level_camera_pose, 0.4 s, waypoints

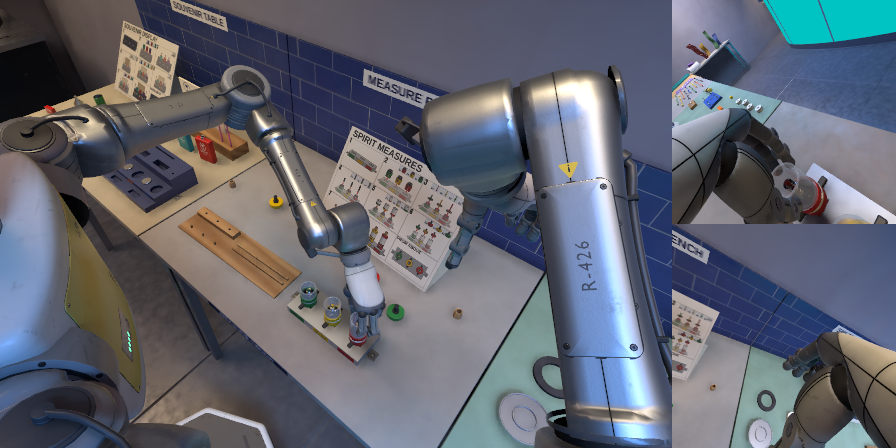R 202 392 354, 0 100 0, 87 0 49, 104, tips 9 -10 133, 25 112 135, 7 113 135, -11 113 131. L 56 782 460, 0 100 0, -40 0 91, 33, tips 14 -25 134, 26 -73 136, 6 -74 135, -11 -44 64. Base. Camera 892, 0 72 70, 100 -1 0
R551598339500600500587500549104t500500500i500500500m500500500r500500500 L514696365500600500460500591033t500500500i500500500m500500500r500500500 B500500500

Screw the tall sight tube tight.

L514696365500600500495500600019t502477494i498513497m500511496r500499497
